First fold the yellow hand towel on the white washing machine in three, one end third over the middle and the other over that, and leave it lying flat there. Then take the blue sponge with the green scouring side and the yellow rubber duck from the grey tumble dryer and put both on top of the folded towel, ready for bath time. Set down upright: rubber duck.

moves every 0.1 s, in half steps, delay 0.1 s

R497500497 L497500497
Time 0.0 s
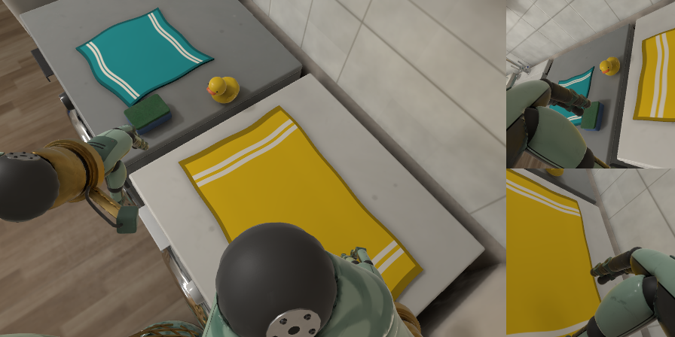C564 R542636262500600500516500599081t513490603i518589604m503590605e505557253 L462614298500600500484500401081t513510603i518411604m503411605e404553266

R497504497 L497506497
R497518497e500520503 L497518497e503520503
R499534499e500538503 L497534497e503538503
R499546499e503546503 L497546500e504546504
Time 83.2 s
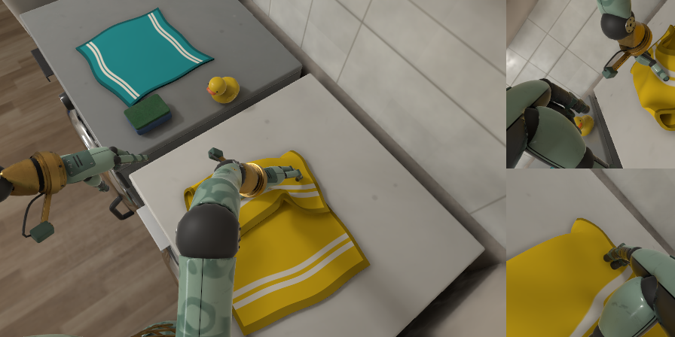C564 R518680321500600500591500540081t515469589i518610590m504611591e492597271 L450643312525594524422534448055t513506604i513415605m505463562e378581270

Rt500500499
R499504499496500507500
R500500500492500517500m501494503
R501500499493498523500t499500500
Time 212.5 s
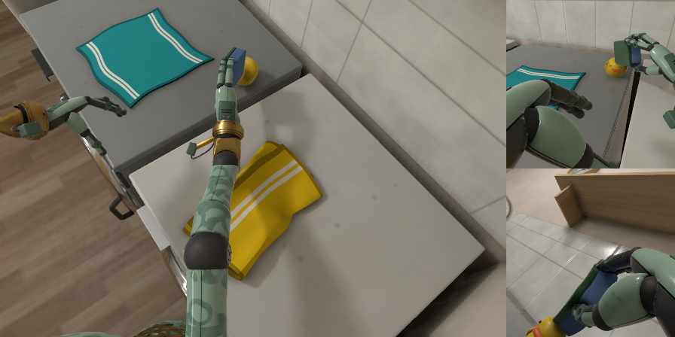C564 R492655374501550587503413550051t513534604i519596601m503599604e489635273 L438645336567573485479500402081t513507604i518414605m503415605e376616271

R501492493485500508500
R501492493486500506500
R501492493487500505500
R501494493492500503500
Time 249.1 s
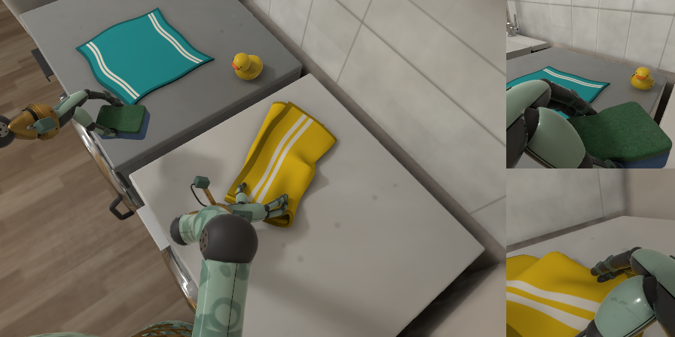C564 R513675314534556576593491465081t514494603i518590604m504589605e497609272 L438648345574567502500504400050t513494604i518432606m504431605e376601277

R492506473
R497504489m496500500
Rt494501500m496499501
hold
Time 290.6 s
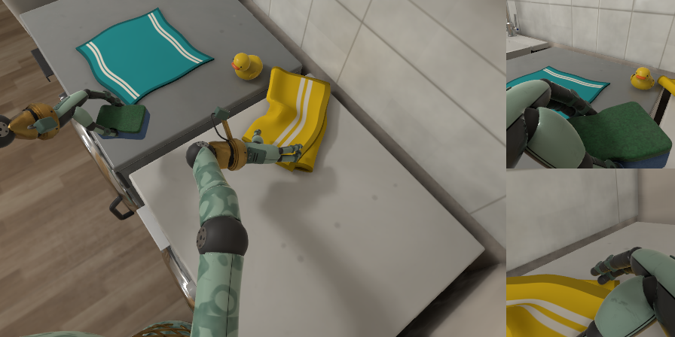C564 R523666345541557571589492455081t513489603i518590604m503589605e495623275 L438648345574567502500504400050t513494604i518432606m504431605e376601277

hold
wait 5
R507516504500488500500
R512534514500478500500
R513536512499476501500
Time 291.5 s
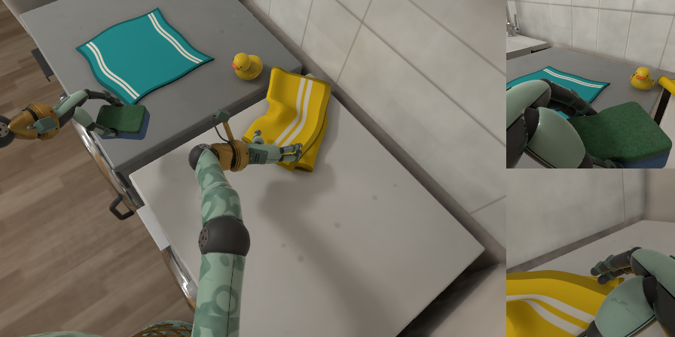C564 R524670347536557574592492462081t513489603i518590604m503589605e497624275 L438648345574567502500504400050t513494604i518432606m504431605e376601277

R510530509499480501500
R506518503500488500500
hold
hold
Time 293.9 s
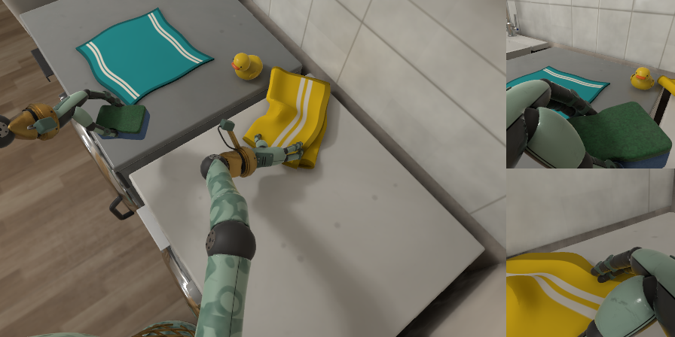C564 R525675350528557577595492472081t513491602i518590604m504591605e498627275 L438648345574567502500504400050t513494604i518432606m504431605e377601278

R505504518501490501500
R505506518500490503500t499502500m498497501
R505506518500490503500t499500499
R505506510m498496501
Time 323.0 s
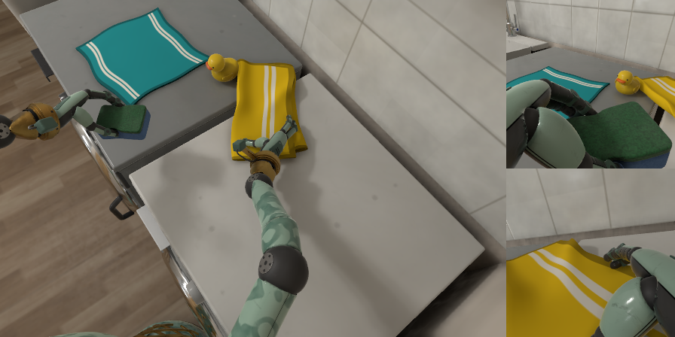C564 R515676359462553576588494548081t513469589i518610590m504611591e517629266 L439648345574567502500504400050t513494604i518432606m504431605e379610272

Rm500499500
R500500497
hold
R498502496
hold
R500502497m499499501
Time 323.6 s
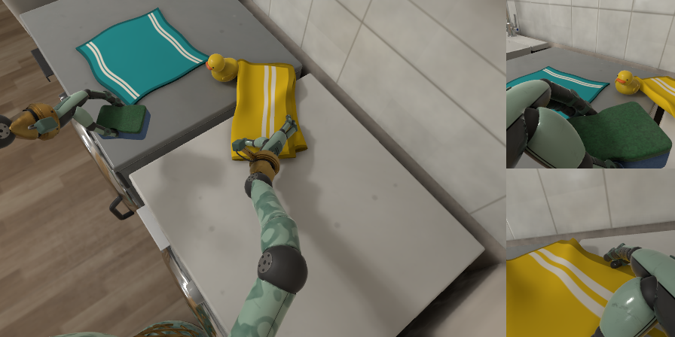C564 R514676359462553576588494548081t513469589i518610590m504611590e517629266 L439648345574567502500504400050t513494604i518432606m504431605e379610272

R500502497
hold
R498502496
R500504497m499498501
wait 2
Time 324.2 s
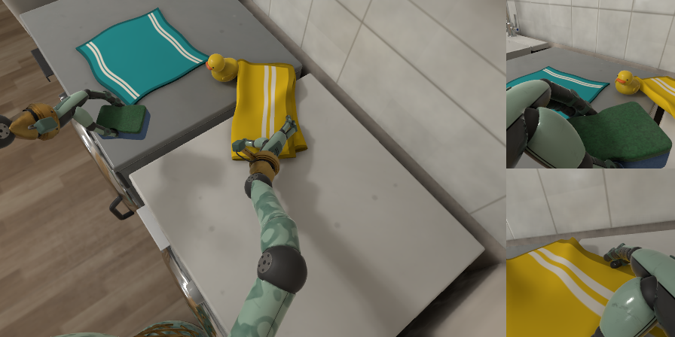C564 R515677359462553576588494548081t513469589i518610590m504611590e517629267 L439648345574567503500504400050t513494604i518432606m504431605e379610272

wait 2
R507502504500498500500m498498502
R513502512500494500500
R516504515499494501500
R519504515500494503500m498500501
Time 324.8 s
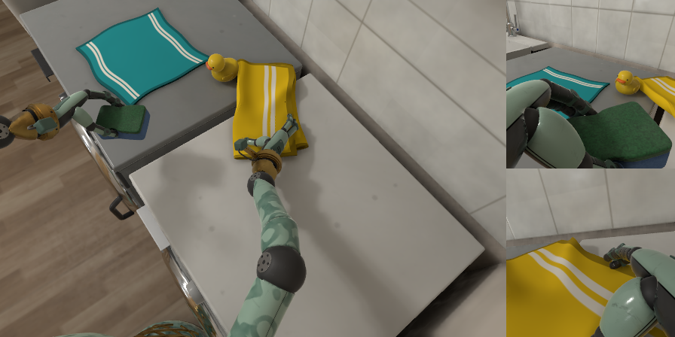C564 R516677361461553575586493550081t513469589i518610590m504609591e517632268 L438648344574567503500504400050t513494604i518432606m504431605e379610272

R519504515500490503500
R518506513499488501500m497500500
R516506512499488501500m497500500
R512504511500488503500m496500500
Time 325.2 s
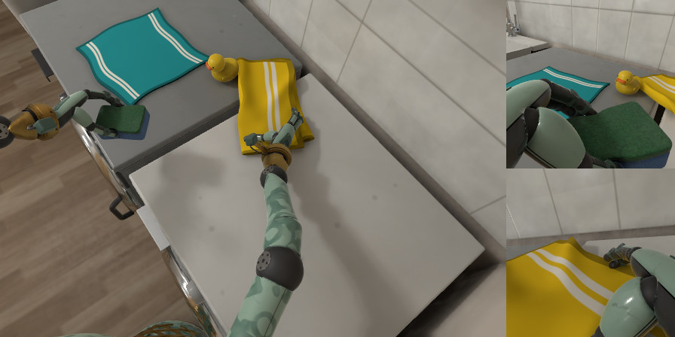C564 R520677365455554572582493556081t513469589i518610590m505610591e517638269 L438648344574567503500504400050t513494604i518432606m504431605e379610272

R510504509500488503500
R510504509499490501500m496500500
R506504503499494501500
Rm495500500
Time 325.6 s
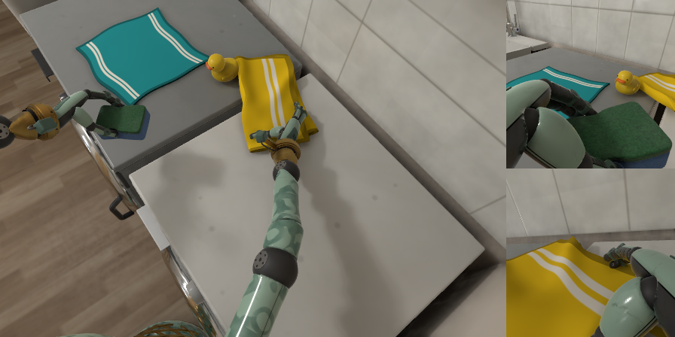C564 R522677367450553568578494562081t513469589i518610590m505610591e515643270 L439648344574567503500504400050t513494604i518432606m504431605e379610273

hold
R500504494
hold
hold
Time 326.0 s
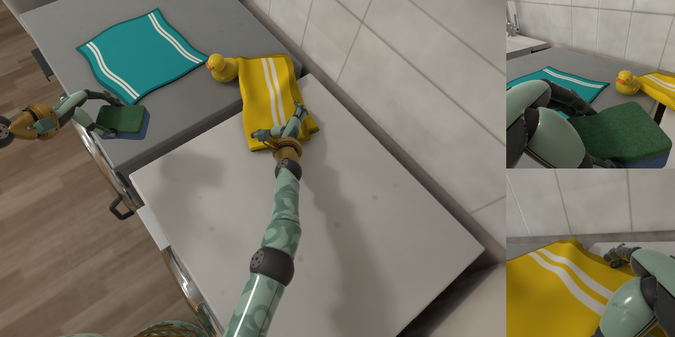C564 R522677368450553568578493563081t513469589i518610590m504611590e515644270 L438648344574567503500504400050t513494604i518432606m504431605e379610272

R500506494500498503500
R498506493500494503500
R498504490499492501500
R495504490499490501500m496499502
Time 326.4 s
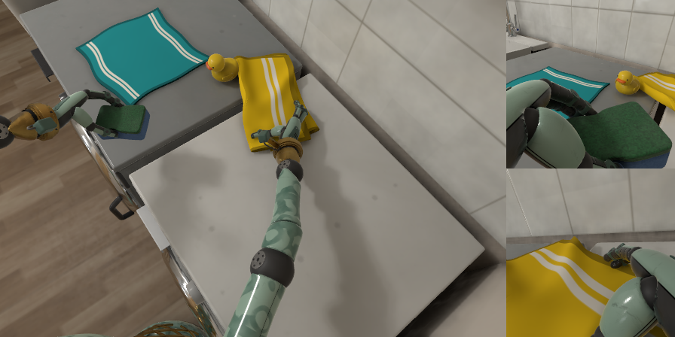C564 R522677367448553567576493564081t513469589i518610590m503611590e515645270 L438648344574567503500504400050t513494604i518432606m504431605e379610273

R495506490499490504500
R495506490499490504500
R494504489499490501500t499499500m496497503
R492506490499490501500m496496503
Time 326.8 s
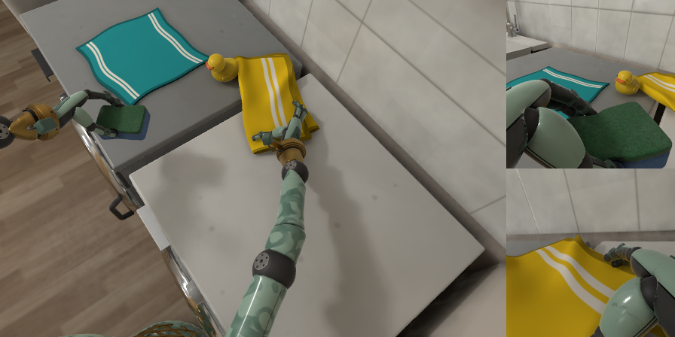C564 R521677366443553563571493570081t513469589i518610590m503614589e516647270 L439648344574567503500504400050t513494604i518432606m504431605e379610273

R492506490497488503500m496495503
R491504489497488503500t498500499m497494503
R488504489497490503500t497500499m497493503
Rt498500499m497492504
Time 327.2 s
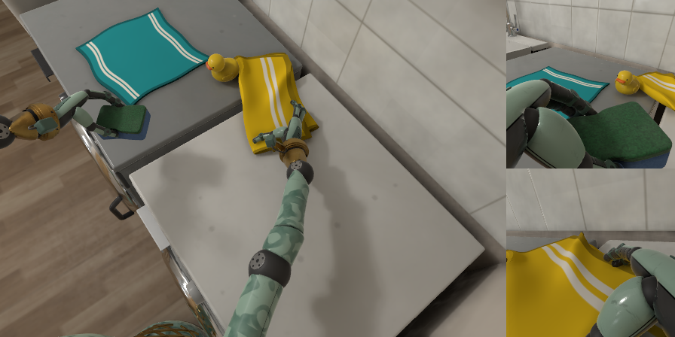C564 R521677366440553560567493574081t513468589i518610590m503614589e514650271 L439648344574567503500504400050t513494604i518432606m504431605e379610273

R492504490499496504500
Rm496493504
Rm496493504
R491504489m496492504
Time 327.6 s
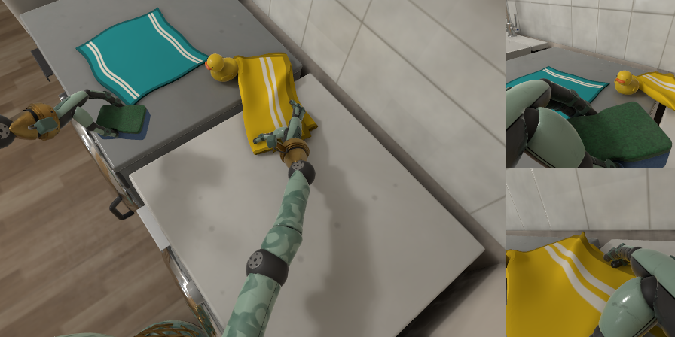C564 R521677366438552559566493575081t512469589i518610590m504612590e513652271 L439648345574567503500504400050t513494604i518432606m504431605e379610272

R487504488499496501500t500500499
R484504488497494503500m496492504
R485504489
R490504491m496493504
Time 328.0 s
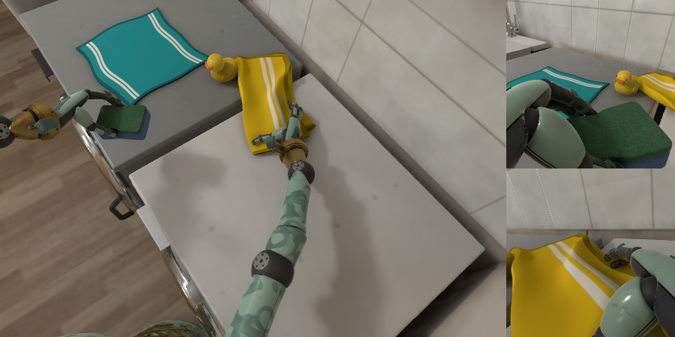C564 R519677365437552557564494576081t512469588i518610590m504611590e515650270 L439648344574567503500504400050t513494604i518432606m504431605e379610272

Rt500500501
hold
hold
R491504489
R487504485497500500500
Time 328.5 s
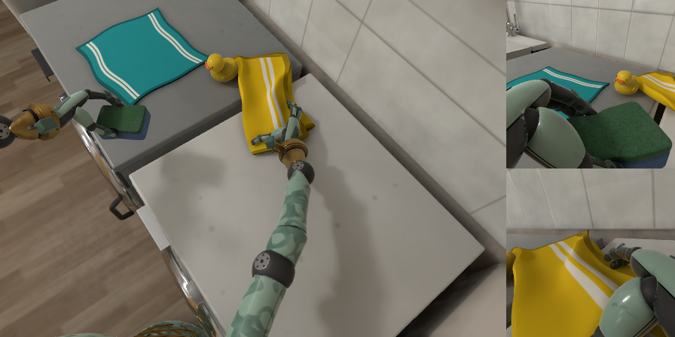C564 R519677365437552557564494576081t513469589i518610590m504610591e516649270 L439648344574567502500504400050t513494604i518432606m504431605e379610272

R482504481
R482504481
R482504484497498503500
R482504487
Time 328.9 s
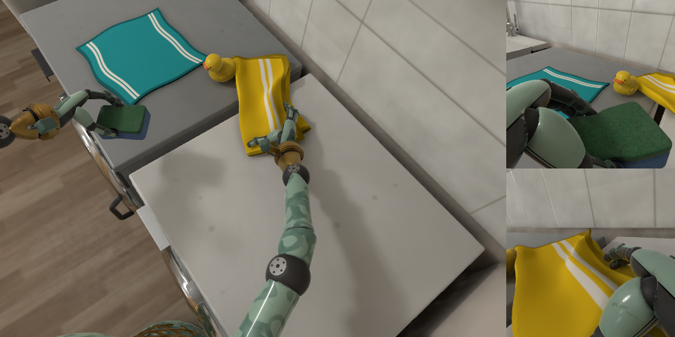C564 R516677363437553557564493576081t513469589i518610590m504610591e522643267 L439648344574567502500504400050t513494604i518432606m504431605e379610272

R482504487496496502500m496495503
R482504487
R484504491497498503500m495495503
R490504493
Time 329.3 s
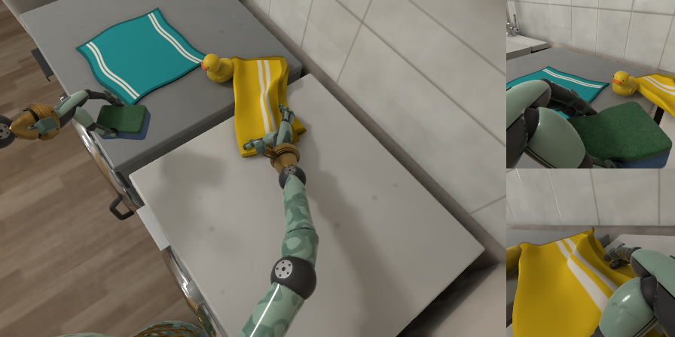C564 R514677362437554556563494577081t513469589i518610590m504611591e523642266 L439648344574567502500504400050t513494604i518432606m504431605e379610272

hold
hold
Rm496494503
R491506492497504503500
R488504489497512503500
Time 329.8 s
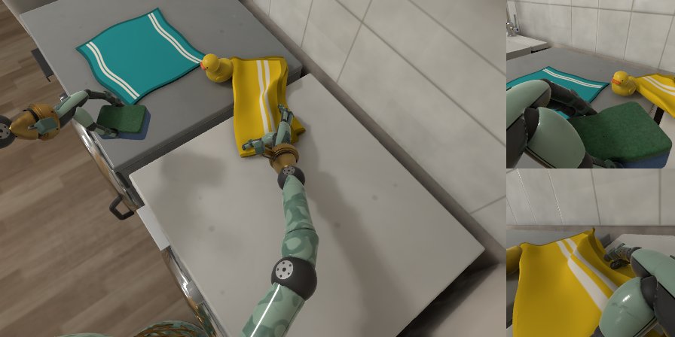C564 R513677361438553557564494576081t513469589i518610590m503611591e523641265 L439648345574567502500504400050t513494604i518432606m504431605e379610272

R490504488497516503500
R490506488497516503500
R490506488499516504500m496495502
R490504488499516504500
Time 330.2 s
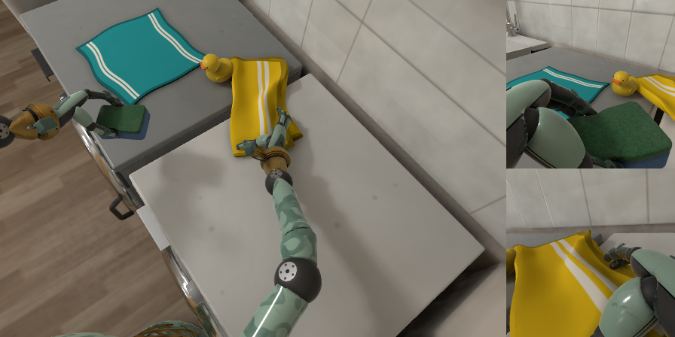C564 R511677360444553563572494569081t513469589i518610590m504610592e524638264 L438648345574567503500504400050t513494604i518432606m504431605e379610272

R491504489497516503500
R491506489497516503500
R491506489497516503500
R490504491497516503500m495497501
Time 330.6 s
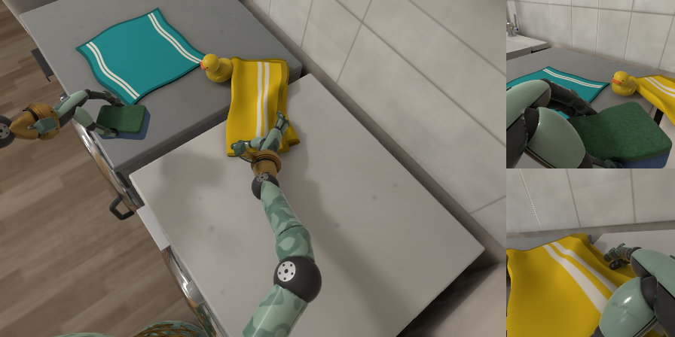C564 R510677359452553570580494559081t513469589i518610590m504609592e523635264 L439648345574567502500504400050t513494604i518432606m504431605e379610272

R490504491499516501500
R490506491499516501500
Rm495497501
R497504494497504503500
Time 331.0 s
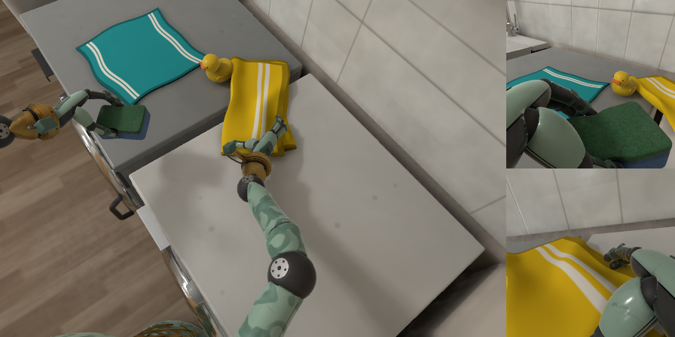C564 R508677358459553574586494551081t513469589i518610590m504610591e521633266 L439648345574567502500504400050t513494604i518432606m504431605e379610272

hold
hold
Rm494497502
R500494497500500500500
R501478496500500503500
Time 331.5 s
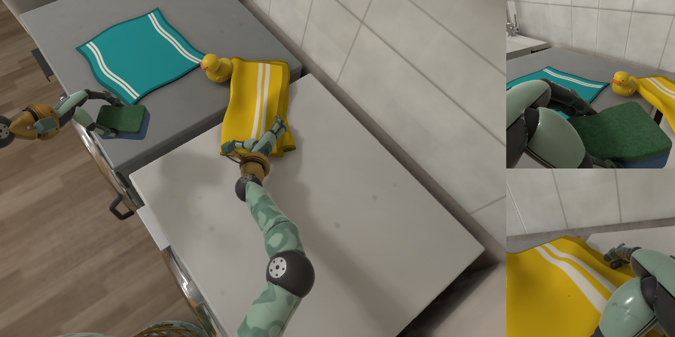C564 R508677358460553574586494551081t513469589i518610590m504610591e520633266 L439648345574567502500504400050t513494604i518432606m504431605e379610272

R503466503
R508462518503496506500m499499500
R509468535509492505500m503502499
R512484549512490505500m505503499
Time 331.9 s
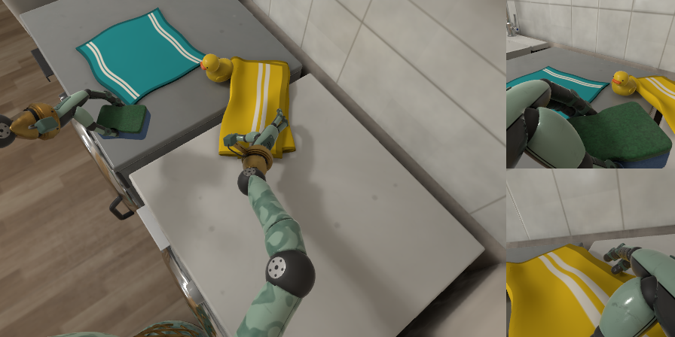C564 R509671361457552574585495552081t513469589i518610590m498608593e519630265 L439648345574567502500504400050t513494604i518432606m504431605e379610272

R513496545512490505500m504503499
R507498522
hold
hold
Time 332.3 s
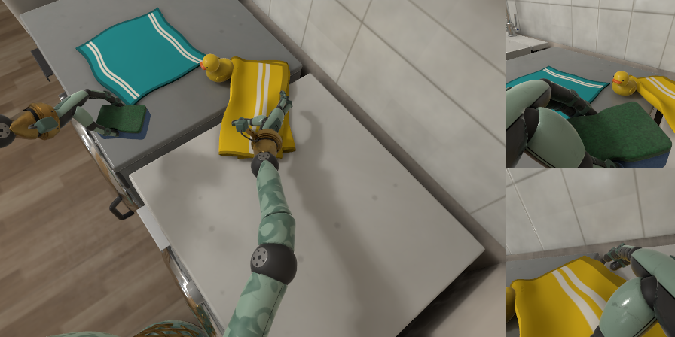C564 R511669370451545574582495557081t513469589i518610590m503611591e514637270 L439648345574567502500504400050t513494604i518432606m504431605e379610272

hold
hold
hold
R500504492
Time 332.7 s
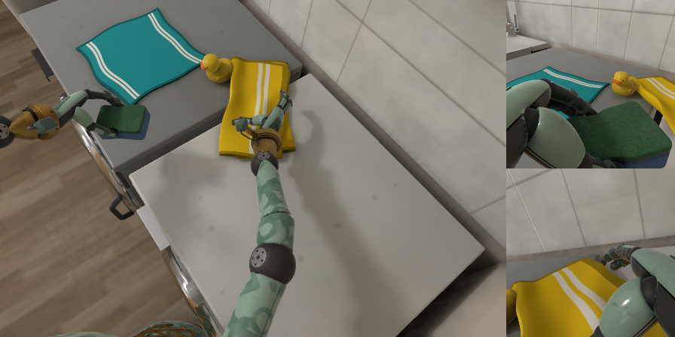C564 R511668370451545575582494557081t513469589i518610590m503611591e514637270 L439648345574567503500504400050t513494604i518432606m504431605e379610272

hold
hold
R498518487500506500500
R495532485500510500500
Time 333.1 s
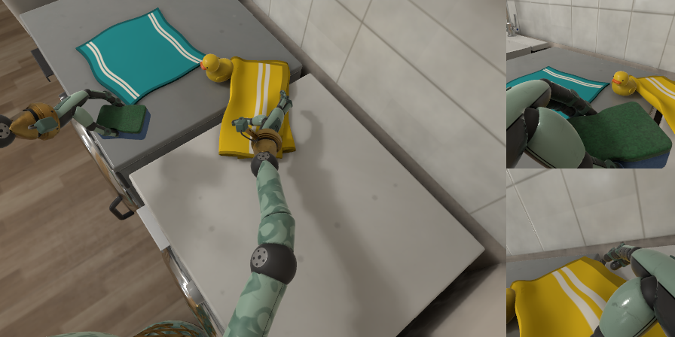C564 R511669370452545575582494557081t513469589i518610590m503611591e515638270 L439648345574567502500504400050t513494604i518432606m504431605e379610272

R495534485501510499500
R495528487501510499500
R495516490
R497506492500502500500
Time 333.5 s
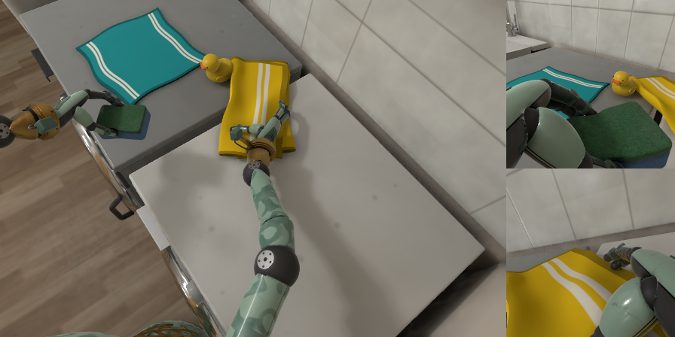C564 R510676368458545579586494550081t513469589i518610590m503611591e516641270 L439648345574567502500504400050t513494604i518432606m504431605e379610272

hold
R500500494m500499500
hold
R500502494
hold
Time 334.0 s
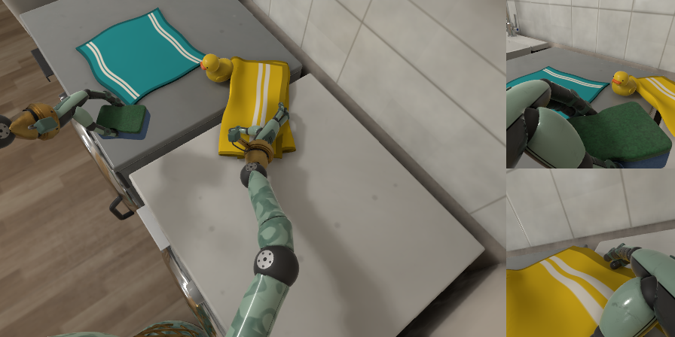C564 R510676368458545579586494550081t513469589i518610590m504611591e516641270 L439648345574567502500504400050t513494604i518432606m504431605e379610272

R500504494
hold
hold
R500502494t500500499m499499500
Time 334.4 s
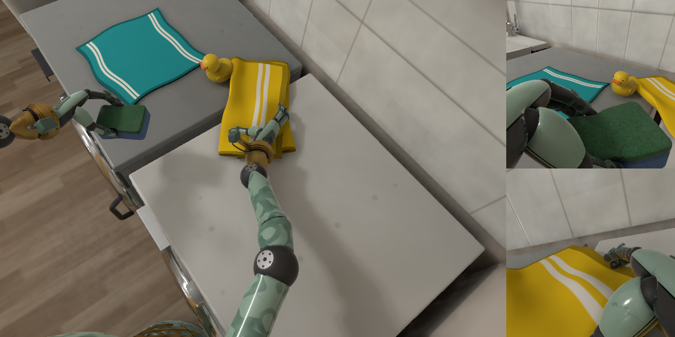C564 R510677368458545579586494550081t513469589i518610590m505611591e516642270 L439648345574567502500504400050t513494604i518432606m504431605e379610272

hold
R500502494m498499500
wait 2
Rt498499500
R500502497m497499500
R501502499500494500500
R500504500500490500500m497499501
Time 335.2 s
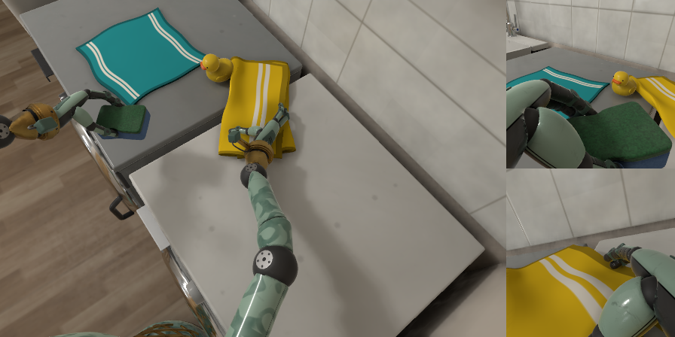C564 R510677368458545579586493550081t513468589i518610590m504611590e516642270 L439648344574567503500504400050t513494604i518432606m504431605e379610272

R501504501499488501500t498500500
R500504503499488501500
R500504503500488500500
R501504501500488500500
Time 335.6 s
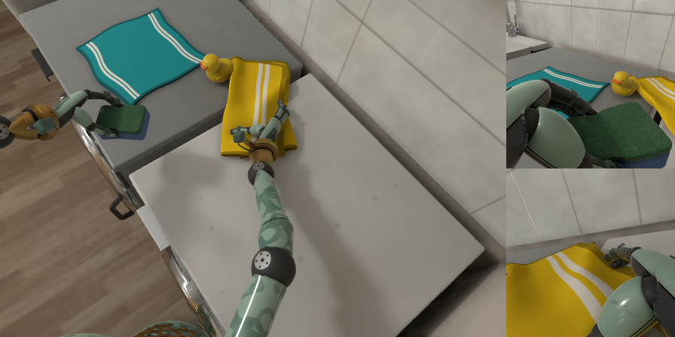C564 R510677369451546575582493557081t513468589i518610590m504611590e515644270 L439648344574567503500504400050t513494604i518432606m504431605e379610272

R500504500499488501500
R500504497500488503500m498499502
R497504494501488501500
R497504494500488500500t497501499
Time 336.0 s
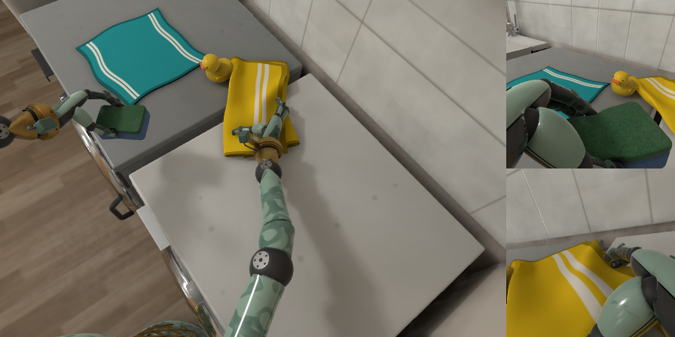C564 R510677370445545570577493564081t514468589i518610590m504612590e515646270 L438648344574567502500504400050t513494604i518432606m504431605e379610272

R495504493499486501500m497498502
R494502492499488501500
Rm497497502
Rm497496502
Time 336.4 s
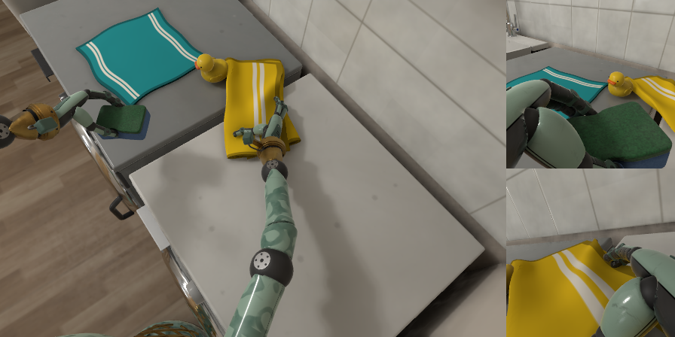C564 R510677369440546566572493569081t513470589i518610590m504613590e515648270 L439648345574567502500504400050t513494604i518432606m504431605e379610272

Rt497499499
R497504494m497495502
hold
Rt497499500
R495504493500496503500
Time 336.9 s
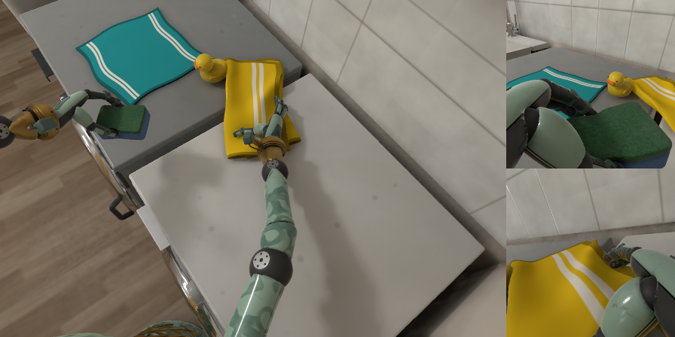C564 R510677369440546566572493570081t513469588i518610590m504611590e515648271 L439648345574567503500504400050t513494604i518432606m504431605e379610272

R494502492500494503500
R491504492501492501500
R490504491501490501500
R490504491500492503500m497496502
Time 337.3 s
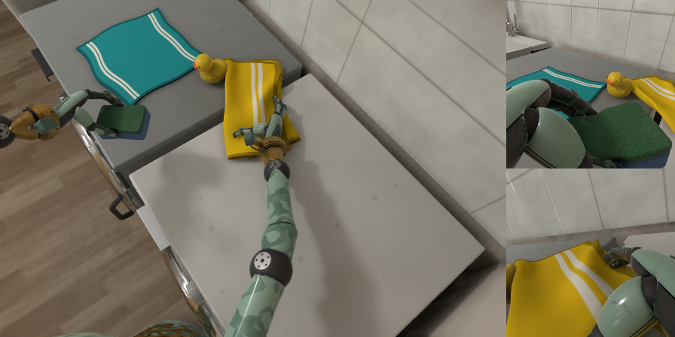C564 R509677369437544563568493573081t513469589i518610590m504611590e515649270 L439648344574567502500504400050t513494604i518432606m504431605e379610272

R488504492500492503500
R488504492500490503500t497499498
R488504492500490503500
R487502491500492503500
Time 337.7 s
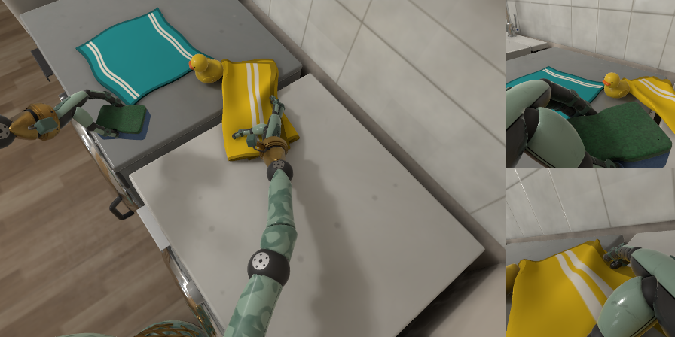C564 R508677369433543560564493576081t513469589i518610590m504610591e513651271 L439648344574567503500504400050t513494604i518432606m504431605e379610272

R488504489500492503500
R490504491501492501500
Rm496497503
hold
